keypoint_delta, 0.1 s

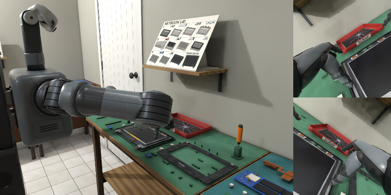R 84 449 1027, 9 97 23, 75 -22 62, 69, tips 17 -13 122, 29 101 125, 6 43 75, -13 40 67. L -65 449 1237, 28 96 -3, -85 23 -48, 70, tips 17 13 122, 29 -104 124, 6 -44 75, -13 -40 67. Base. Camera 502, 0 25 97, 100 2 0

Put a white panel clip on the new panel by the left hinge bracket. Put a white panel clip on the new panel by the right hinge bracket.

R509503493511497504489508479t500517500i499492500m500500500r500500500 L498503511499497507478508503t500490502i499510501m500500501r500500501 B500500500
